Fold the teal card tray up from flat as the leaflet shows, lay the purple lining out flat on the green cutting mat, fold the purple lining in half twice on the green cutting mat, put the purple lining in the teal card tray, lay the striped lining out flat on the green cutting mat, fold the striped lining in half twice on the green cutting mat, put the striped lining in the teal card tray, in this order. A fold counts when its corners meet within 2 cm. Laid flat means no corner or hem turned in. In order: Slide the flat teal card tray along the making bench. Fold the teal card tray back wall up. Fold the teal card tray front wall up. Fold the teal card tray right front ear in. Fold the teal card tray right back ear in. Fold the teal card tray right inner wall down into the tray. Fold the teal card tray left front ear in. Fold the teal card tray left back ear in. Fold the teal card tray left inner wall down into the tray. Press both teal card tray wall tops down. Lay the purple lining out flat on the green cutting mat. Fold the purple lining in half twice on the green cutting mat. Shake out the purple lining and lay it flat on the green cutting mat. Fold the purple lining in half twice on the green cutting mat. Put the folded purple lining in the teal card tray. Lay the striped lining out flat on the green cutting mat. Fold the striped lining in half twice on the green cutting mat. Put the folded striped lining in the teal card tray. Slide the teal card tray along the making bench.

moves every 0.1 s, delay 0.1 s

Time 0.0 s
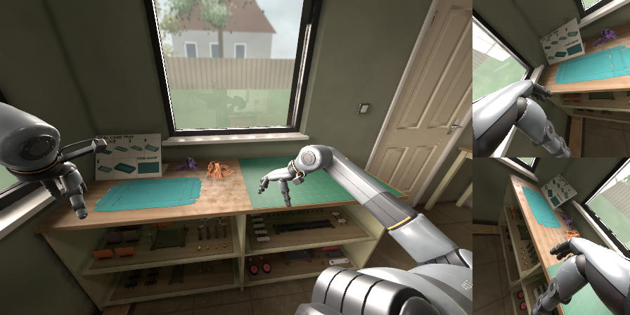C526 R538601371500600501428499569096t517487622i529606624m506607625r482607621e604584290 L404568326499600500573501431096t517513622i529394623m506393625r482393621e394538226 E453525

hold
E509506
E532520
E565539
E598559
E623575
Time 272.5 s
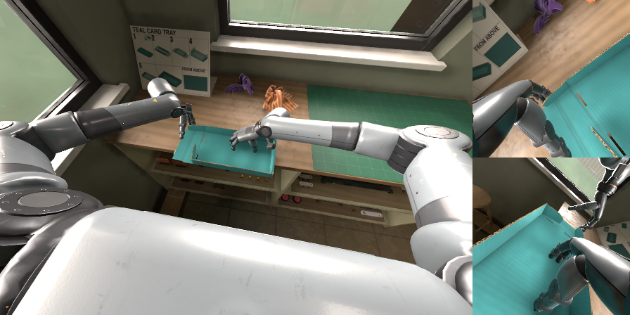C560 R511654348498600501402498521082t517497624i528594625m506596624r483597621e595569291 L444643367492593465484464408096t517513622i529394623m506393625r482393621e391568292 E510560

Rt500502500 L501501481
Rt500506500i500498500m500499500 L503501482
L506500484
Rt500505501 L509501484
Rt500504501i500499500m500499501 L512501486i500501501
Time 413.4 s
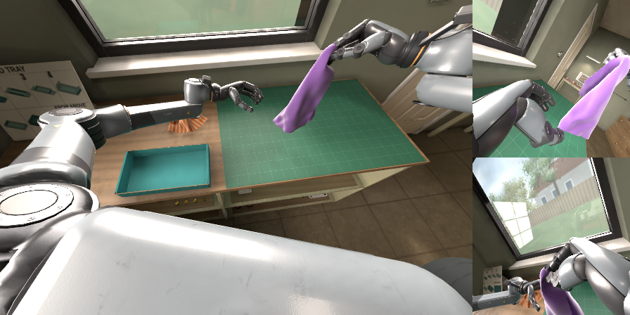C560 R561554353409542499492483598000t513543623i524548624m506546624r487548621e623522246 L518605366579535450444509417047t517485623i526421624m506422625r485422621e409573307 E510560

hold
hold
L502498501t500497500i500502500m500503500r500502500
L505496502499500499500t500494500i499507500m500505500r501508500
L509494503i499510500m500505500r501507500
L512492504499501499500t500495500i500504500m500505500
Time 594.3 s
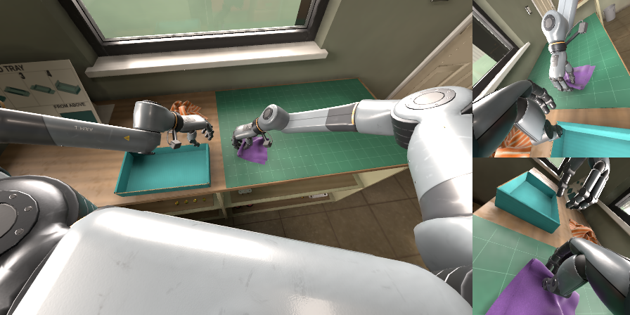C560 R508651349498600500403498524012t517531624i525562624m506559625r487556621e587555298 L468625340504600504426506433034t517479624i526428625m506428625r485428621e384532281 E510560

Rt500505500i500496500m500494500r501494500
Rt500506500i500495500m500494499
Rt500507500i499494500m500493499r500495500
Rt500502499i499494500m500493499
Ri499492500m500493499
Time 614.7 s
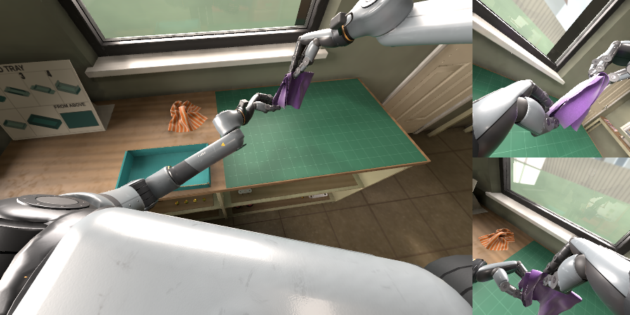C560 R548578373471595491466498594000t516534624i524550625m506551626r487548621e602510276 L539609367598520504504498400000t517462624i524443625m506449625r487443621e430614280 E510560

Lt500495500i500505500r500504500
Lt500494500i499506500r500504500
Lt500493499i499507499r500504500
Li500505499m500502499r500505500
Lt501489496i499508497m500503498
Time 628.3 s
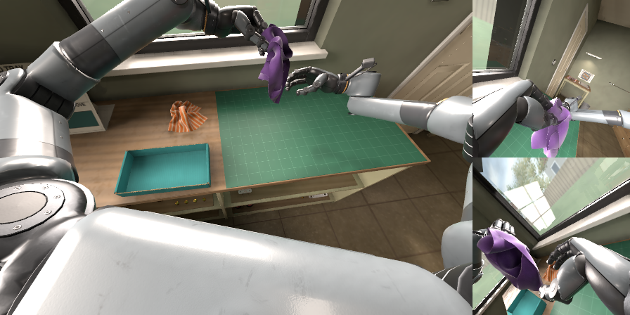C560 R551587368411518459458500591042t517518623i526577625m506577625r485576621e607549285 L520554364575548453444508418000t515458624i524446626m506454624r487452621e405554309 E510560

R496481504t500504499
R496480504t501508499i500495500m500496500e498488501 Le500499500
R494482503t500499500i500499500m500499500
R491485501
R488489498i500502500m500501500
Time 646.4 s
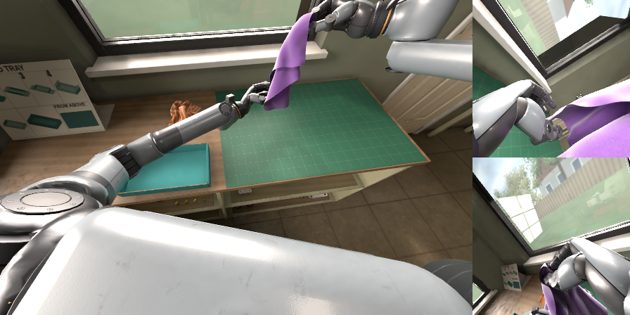C560 R542546364408534483480495598000t516538624i524549625m506549626r487548621e617522265 L537601377599488497497498400033t517478624i526429625m506428625r485427621e421597298 E510560

Lt500495500i499506500m500505500r500504500
Lt500496500i499506500m500505500r500504500
Lt500496500i499506500m500505500r500504500
Lt500496500i499506500m500505500r500504500
Lt500496500i499506500m500505500r500504500
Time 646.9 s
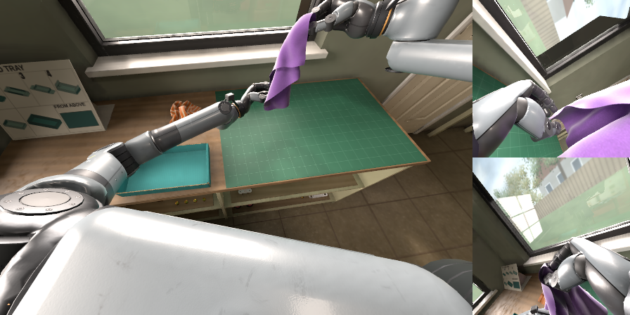C560 R542546364408534482480495598000t516538624i524549625m506549626r487548621e617522265 L536601377599488497497498400018t517471624i525438625m506436625r486434621e420596299 E510560

Lt500496500i499507500m500505500r500504500
Lt500496500i499507499m500505500r500504500
Lt500496500i499507499m500505500r500504500
Lt500495500i499506499m500505500r500505500
Lt500495500i500505500m500505500r500505500
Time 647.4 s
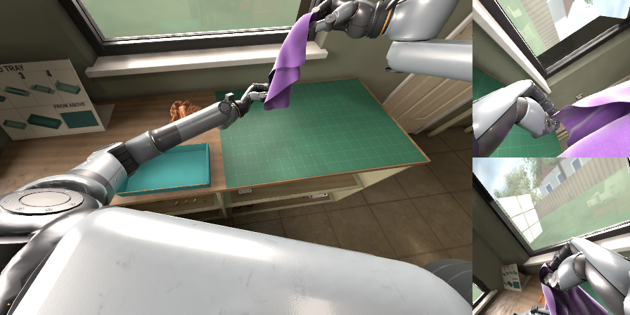C560 R542546364408534482480495598000t516538624i524549625m506549626r487548621e617522265 L536601377599488497497498400003t517465624i524448625m506444625r486440621e420596299 E510560

Lt500495500i500504499m500505500r500505500
Lt500494500m500505500r500505500
Lt500495499r500505500
Lt501491497i500505498m500502499r501507500
Lt502486496i499506498m500503499
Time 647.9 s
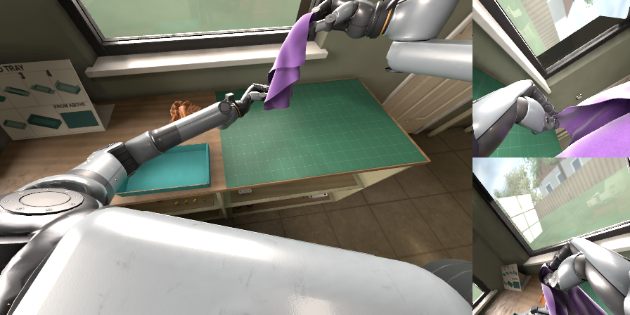C560 R542546364408534482480495598000t516538624i524549625m506549626r487548621e617522265 L536601377599488497497498400000t515465625i524451624m506450625r487449621e420596299 E510560

Lt502484495i499507497m500503498
hold
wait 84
Lt503485495i499510496
Lt503482494i499511496m500504498
hold
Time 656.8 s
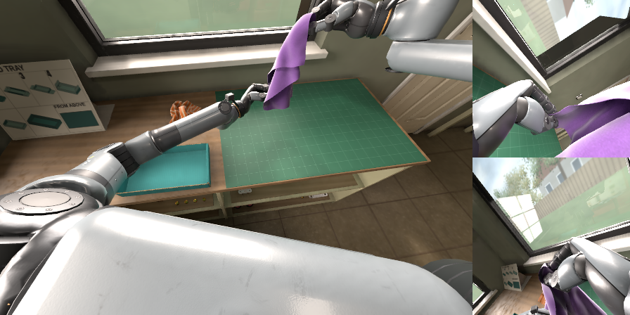C560 R542546364408534482480495598000t516538624i524549625m506549626r487548621e617522265 L536601377599488497497498400000t515462624i524450625m506450624r487453621e420596299 E510560

L500499500
R501502499 L499497499
R502503499 L498494499501500502500
R503505499 L498490498501501504500
R504507498 L496486499501501505500
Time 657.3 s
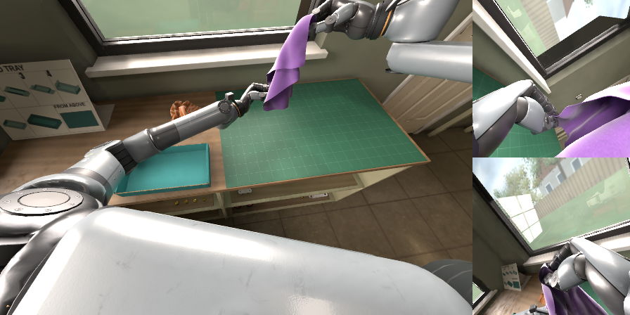C560 R543546363408534483480495598000t516538624i524549625m506549626r487548621e617522265 L536600376599489497497498400000t515462624i524451625m506450624r487453621e418593301 E510560

R505509498500500501500 L494484499501500506500
R506510498500501501500 L493482498501500506500
R506510498 L493482498502501507500
R506511497500500501500 L493482498502501507500
R506510497 L493481498501501507500
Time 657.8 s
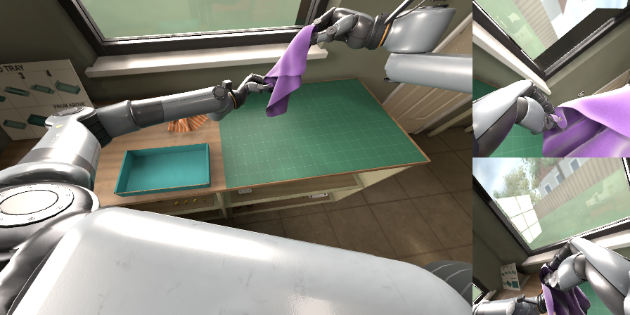C560 R545551363407533483481495598000t516538624i524549625m506549626r487548621e618525263 L533591375600500496496500400000t515462624i524451625m506450624r487453621e411572309 E510560

R507510498 L494481498501501507500
R507510498499501501500 L494481498502501507500
R507511498 L494481498502501507500e497460502
R506511498 L494481498502502507500e500458501
R505510498 L494481498501501507500
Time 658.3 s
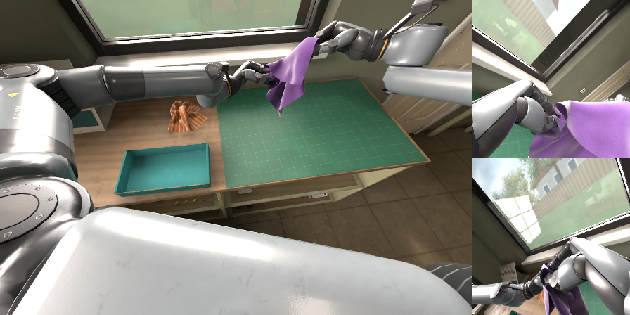C560 R549557361406531484481495598000t516538624i524549625m506549626r487548621e620527262 L529582374599513495495503400000t515462624i524451625m506450624r487453621e408550311 E510560

R506510498500500501500 L494482498501501507500e502459497
R506510497 L494481498502501507500
R506510497500501501500 L494482498502501507500e504462493
R507511498 L494482498501501507500
R507510498 L494481499501501507500e506463490
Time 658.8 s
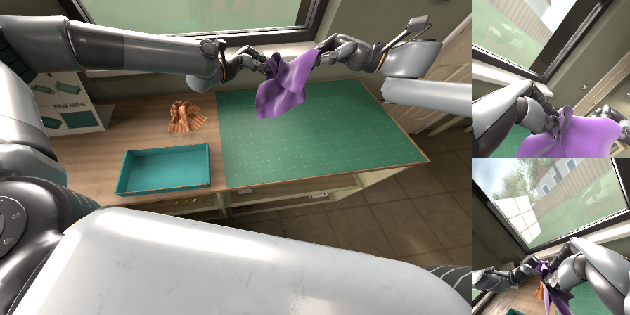C560 R553563360406530484482495598000t516538624i524549624m506549626r487548621e621530261 L525571373596527494493505400000t515462624i524450625m506450624r487453621e410525308 E510560

R507510498500500501500 L495481498502501507500
R506510498 L494482497502501507500
R506509497 L494482498502501507500
R506510497500501501500 L494481499501500506500
R507510498 L494482498501500506500
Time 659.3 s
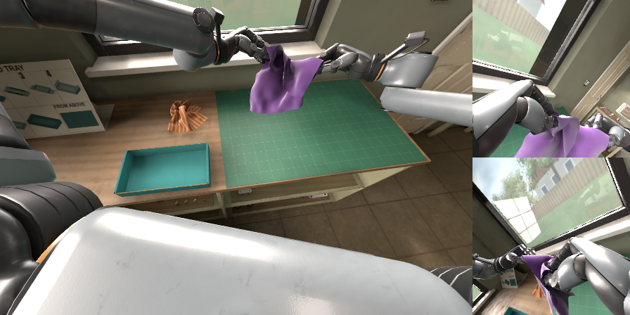C560 R556568359406529484482495598000t516538624i524549624m506549626r487548621e622532261 L522563372592538494491507401000t515462624i524450625m506450624r487453621e412511303 E510560

R506509498 L495484498502501507500
R505508498 L496486499502501506500
R503506499 L497489499501500504500
R502504500 L497492499500500503500
R501503500
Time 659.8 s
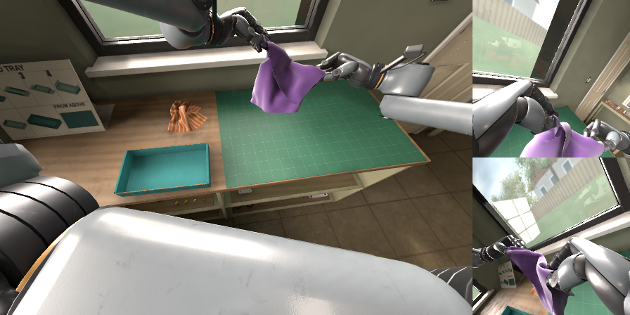C560 R559573358405528485483494598000t516538624i524549624m506549626r487548621e622534260 L519555372588547495490508401000t515462624i524450625m506450624r487453621e416498296 E510560

hold
hold
hold
hold
hold
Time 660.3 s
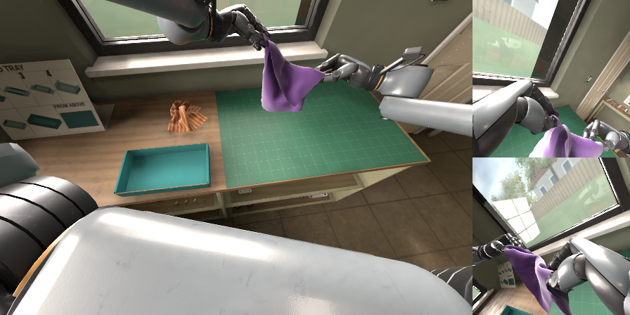C560 R559573358405528485483495598000t516538624i524549624m506549626r487548621e623534260 L519554372587548494489508401000t515462624i524450625m506450624r487453621e417497295 E510560

hold
hold
hold
hold
hold
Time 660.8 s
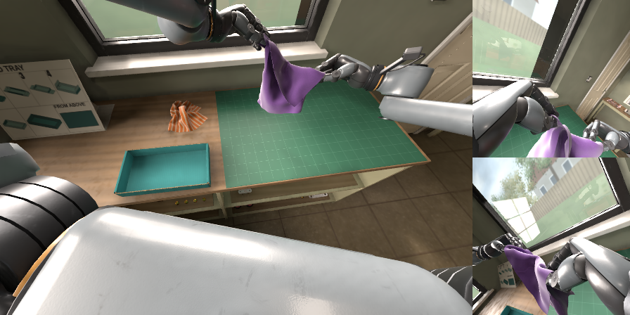C560 R559573358405528485483495598000t516538624i524549624m506549626r487548621e622534260 L519554372587548494489508401000t515462624i524450625m506450624r487453621e417497295 E510560

hold
hold
hold
hold
hold
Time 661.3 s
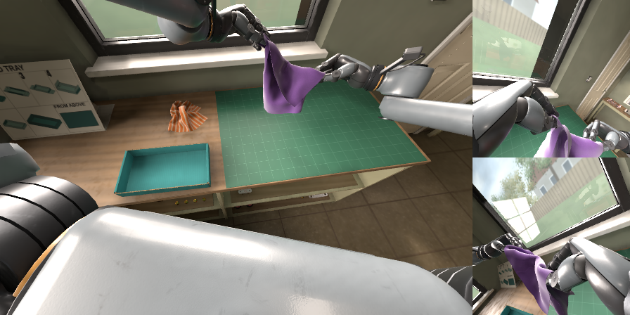C560 R559573358405528485483495598000t516538624i524549624m506549626r487548621e623534260 L519554372587548494489508401000t515462624i524450625m506450624r487453621e417497295 E510560

hold
hold
hold
hold
hold
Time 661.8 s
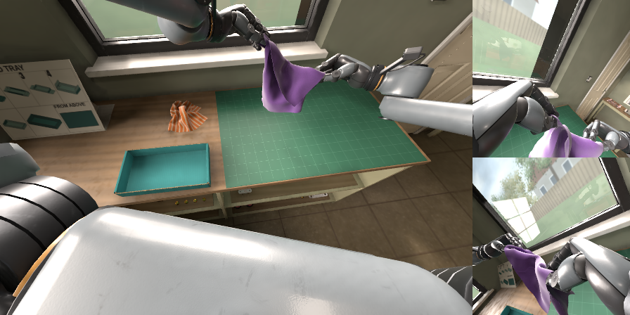C560 R559573358405528485483495598000t516538624i524549624m506549626r487548621e623534260 L519554372587548494489508401000t515462624i524450625m506450624r487453621e417497295 E510560

hold
hold
hold
hold
hold
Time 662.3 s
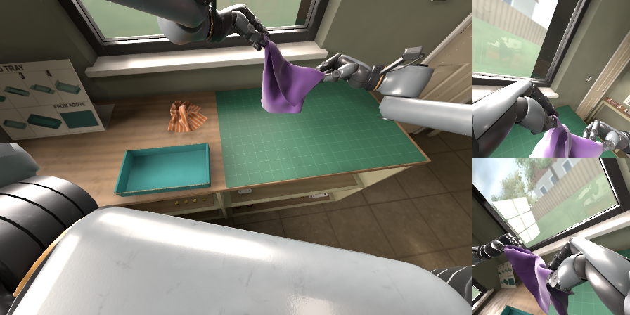C560 R559573358405528485483495598000t516538624i524549624m506549626r487548621e623534260 L519554372587548494489508401000t515462624i524450625m506450624r487453621e417497295 E510560

hold
hold
hold
hold
hold
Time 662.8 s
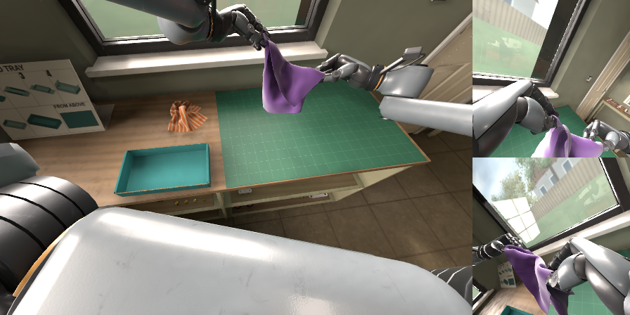C560 R559573358405528485483495598000t516538624i524549624m506549626r487548621e623534260 L519554372587548494489508401000t515462624i524450625m506450624r487453621e417497295 E510560

hold
hold
hold
hold
hold
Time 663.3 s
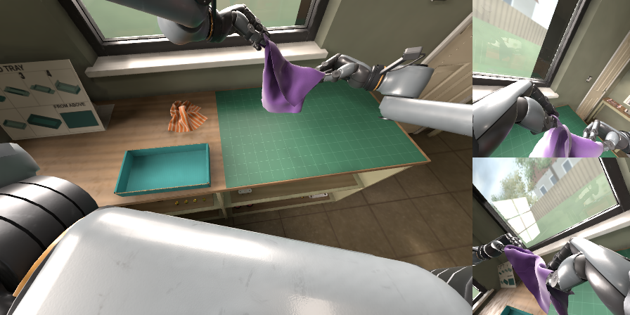C560 R559573358405528485483495598000t516538624i524549624m506549626r487548621e623534260 L519554372587548494489508401000t515462624i524450625m506450624r487453621e417497295 E510560

hold
Rt501511496i500497499m500500498r500505501
Rt501495499i501512501m500509498r499513501
Rt500481500i502526502m500525500r498524502
Rt500477500i502525500m500521500r498525501
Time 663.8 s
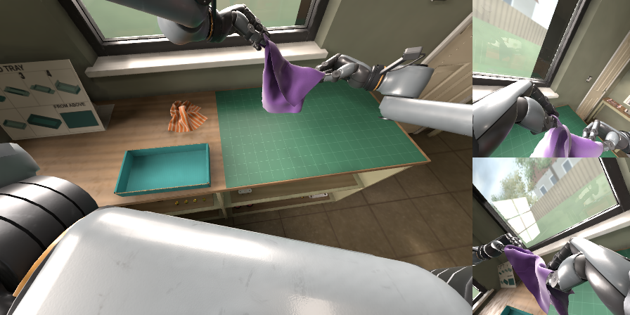C560 R559573358405528485483495598000t517538623i524552625m506551625r487552622e623534260 L519554372587548494489508401000t515462624i524450625m506450624r487453621e417497295 E510560

Rt500482500i502517499m500513500r499516499
Rt500492499m500508499r499507498
Rt500498500r500502498
hold
Rr500501500
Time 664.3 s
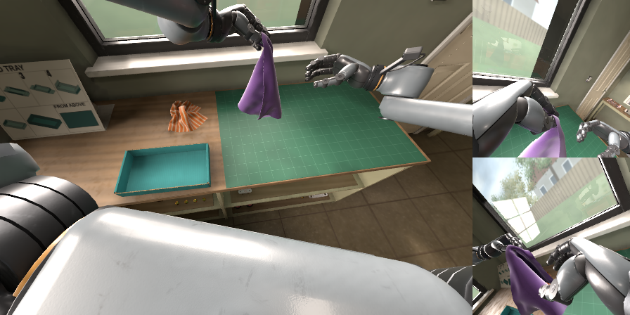C560 R559573358405528485483495598043t517516623i526576625m506576624r485576621e623534260 L519554372587548494489508401000t515462624i524450625m506450624r487453621e417497295 E510560

hold
R500500500500500501500
hold
hold
R500499499
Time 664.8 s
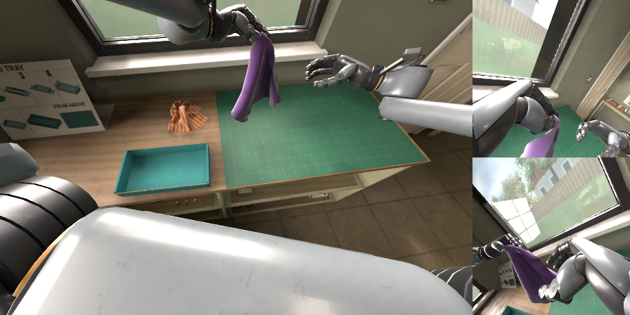C560 R559573358405527485483494598043t517516624i526576625m506577624r485577621e623535260 L519554372587548494489508401000t515462624i524450625m506450624r487453621e417497295 E510560

R504498500
R508497501
R512498502
R515498502
R516501500499501501500
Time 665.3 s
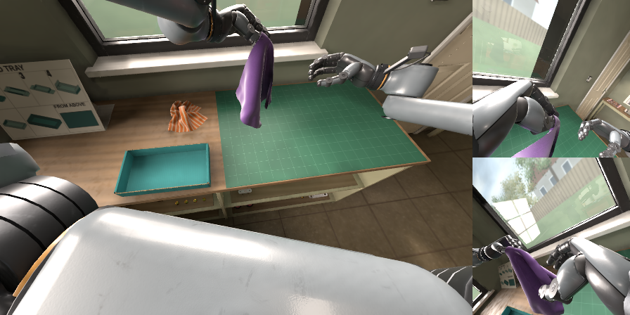C560 R562572359405527485483494598043t517516624i526576625m506577624r485577621e623534260 L519554372587548494489508401000t515462624i524450625m506450624r487453621e417497295 E510560

R515506499499501502500
R512513496499502504500e501504499
R510519494499503506500
R507523492499504507500
R505526490499504507500
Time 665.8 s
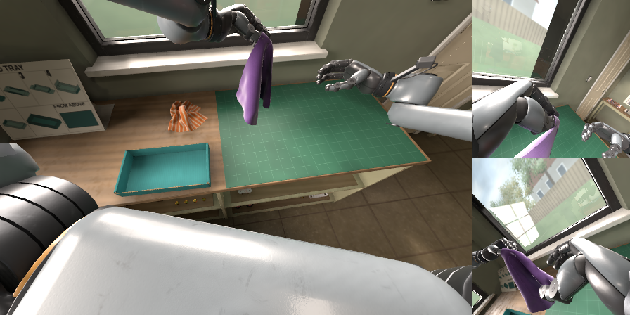C560 R570577358403522488486495599043t517516624i526576625m506577624r485577621e623536259 L519554372587548494489508401000t515462624i524450625m506450624r487453621e417497295 E510560

R504526490499504507500
R504525490499504507500
R503523491499503507500
R503520492499502506500
R503517494499502504500
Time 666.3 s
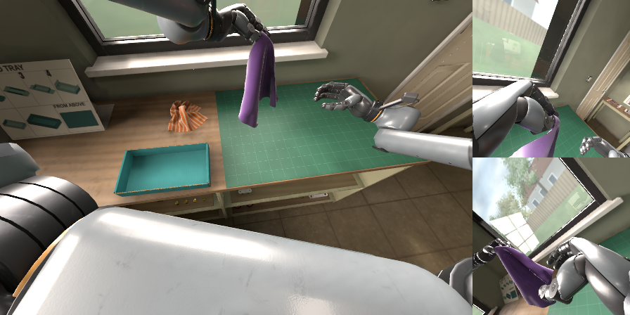C560 R572590353401508494494496600043t517516624i526576625m506577624r485577621e625544257 L519554372587548494489508401000t515462624i524450625m506450624r487453621e417497295 E510560

R503513495499502503500
R501508497
hold
R500500500
hold
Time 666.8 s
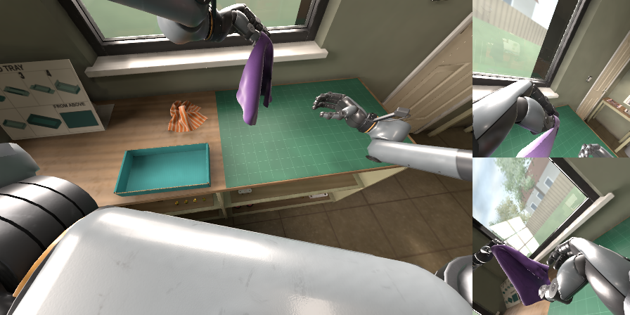C560 R573596351400503497497497600043t517516624i526576625m506577624r485577621e625547257 L519554372587548494489508401000t515462624i524450625m506450624r487453621e417497295 E510560

hold
hold
hold
hold
hold
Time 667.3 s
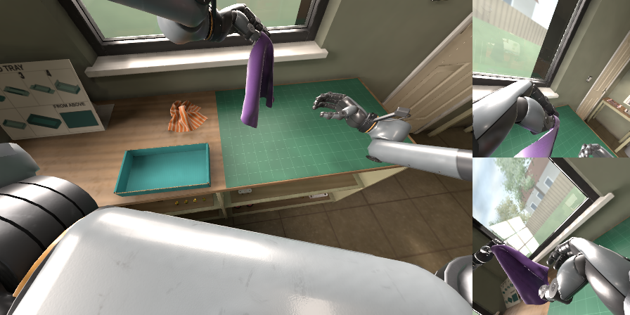C560 R573596351400504497497497600043t517516624i526576625m506577624r485577621e625547257 L519554372587548494489508401000t515462624i524450625m506450624r487453621e417497295 E510560

hold
hold
hold
hold
hold
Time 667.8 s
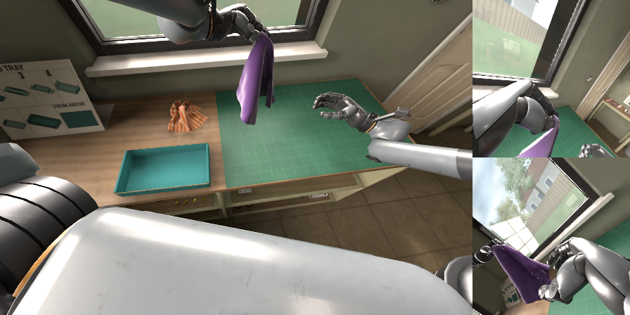C560 R573596351400504497497497600043t517516624i526576625m506577624r485577621e625547257 L519554372587548494489508401000t515462624i524450625m506450624r487453621e417497295 E510560

hold
hold
hold
hold
hold
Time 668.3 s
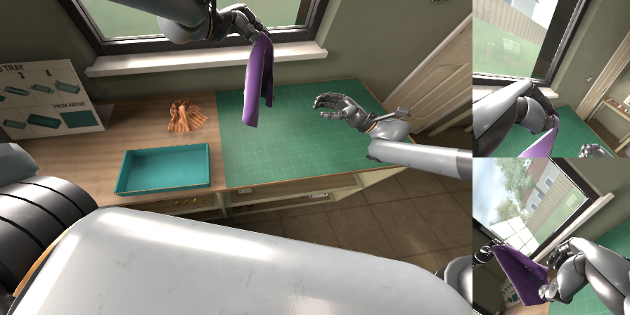C560 R573596351400504497497497600043t517516624i526576625m506577624r485577621e625547257 L519554372587548494489508401000t515462624i524450625m506450624r487453621e417497295 E510560

hold
hold
hold
hold
hold
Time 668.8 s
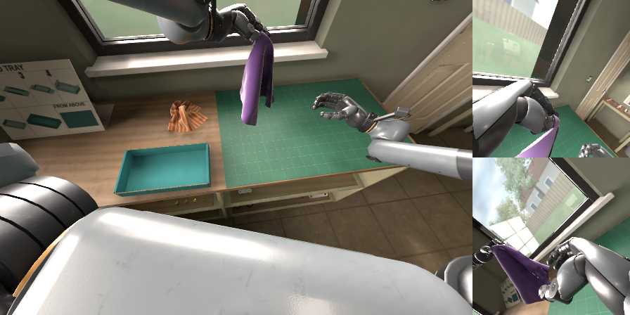C560 R573596351400504497497497600043t517516624i526576625m506577624r485577621e625547257 L519554372587548494489508401000t515462624i524450625m506450624r487453621e417497295 E510560

hold
hold
hold
hold
hold
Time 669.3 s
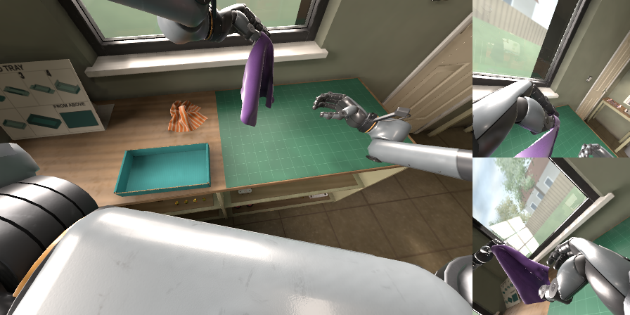C560 R573596351400504497497497600043t517516624i526576625m506577624r485577621e625547257 L519554372587548494489508401000t515462624i524450625m506450624r487453621e417497295 E510560

hold
hold
hold
hold
hold
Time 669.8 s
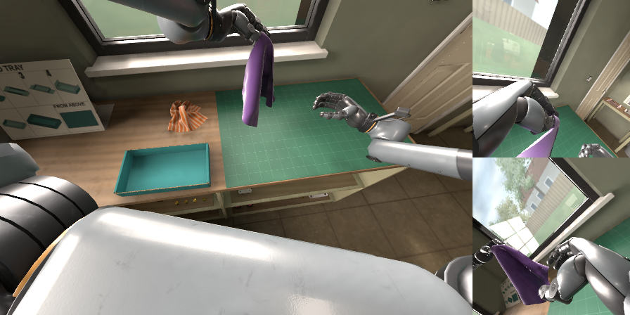C560 R573596351400504497497497600043t517516624i526576625m506577624r485577621e625547257 L519554372587548494489508401000t515462624i524450625m506450624r487453621e417497295 E510560

hold
hold
hold
hold
hold
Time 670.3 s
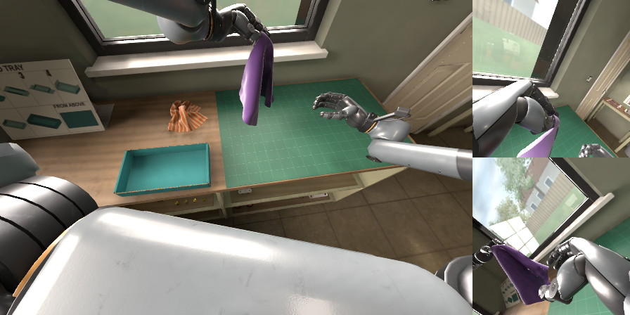C560 R573596351400504497497497600043t517516624i526576625m506577624r485577621e625547257 L519554372587548494489508401000t515462624i524450625m506450624r487453621e417497295 E510560

hold
hold
hold
hold
hold
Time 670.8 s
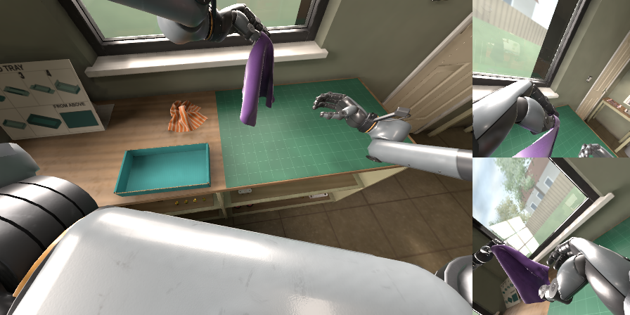C560 R573596351400504497497497600043t517516624i526576625m506577624r485577621e625547257 L519554372587548494489508401000t515462624i524450625m506450624r487453621e417497295 E510560

hold
hold
hold
hold
hold
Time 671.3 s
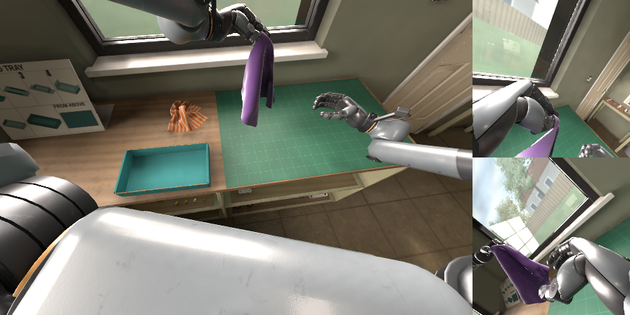C560 R573596351400504497497497600043t517516624i526576625m506577624r485577621e625547257 L519554372587548494489508401000t515462624i524450625m506450624r487453621e417497295 E510560

hold
hold
hold
hold
hold
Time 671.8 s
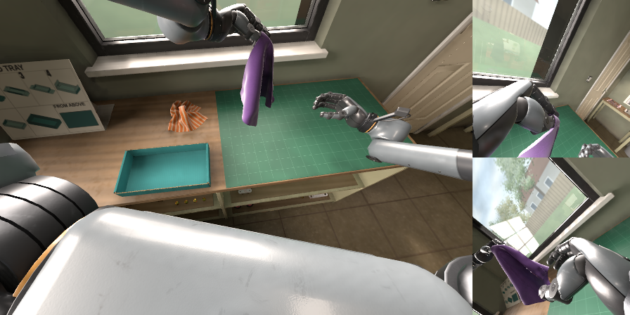C560 R573596351400504497497497600043t517516624i526576625m506577624r485577621e625547257 L519554372587548494489508401000t515462624i524450625m506450624r487453621e417497295 E510560

hold
hold
hold
hold
hold
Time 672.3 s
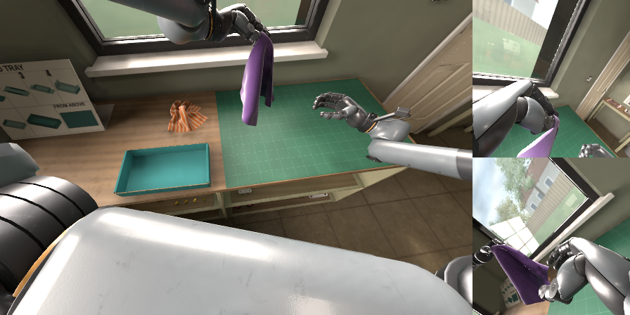C560 R573596351400504497497497600043t517516624i526576625m506577624r485577621e625547257 L519554372587548494489508401000t515462624i524450625m506450624r487453621e417497295 E510560

hold
hold
hold
hold
hold
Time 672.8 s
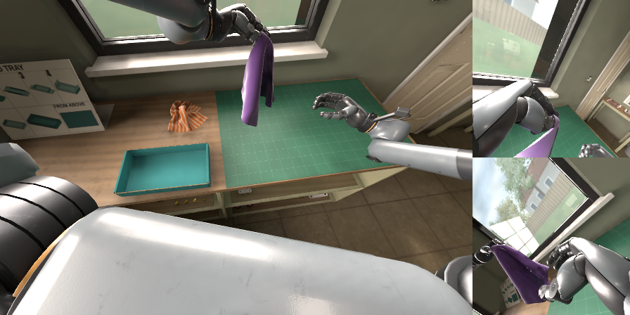C560 R573596351400504497497497600043t517516624i526576625m506577624r485577621e625547257 L519554372587548494489508401000t515462624i524450625m506450624r487453621e417497295 E510560

hold
hold
hold
hold
hold
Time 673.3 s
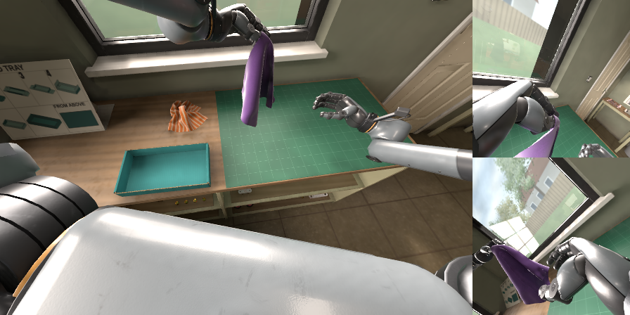C560 R573596351400504497497497600043t517516624i526576625m506577624r485577621e625547257 L519554372587548494489508401000t515462624i524450625m506450624r487453621e417497295 E510560

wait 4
L501500498499501500500
L503501496498502500500
L504502495497503501500
L505503495497504501500
L505503494496504501500
L505503494496503502500
